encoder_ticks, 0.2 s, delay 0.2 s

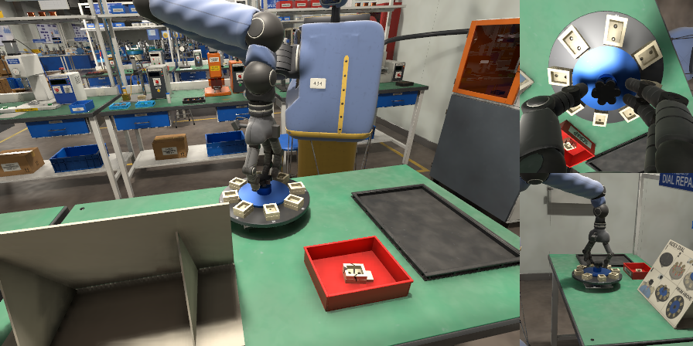R joints 119 34 -115 112 -74 18 0, 708 -157 118, 0 0 -100, -97 25 0, 62, tips 0 -43 176, 15 41 178, -15 41 178. Torso joints 554. Camera 1352 16 473, -86 -24 -46, -25 97 -4
3397,2437,741,3327,1206,2257,2053,62,0,-43,176,15,41,178,-15,41,178,554

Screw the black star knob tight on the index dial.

3424,2426,703,3329,1242,2269,1537,63,0,-43,176,15,41,178,-15,41,178,554
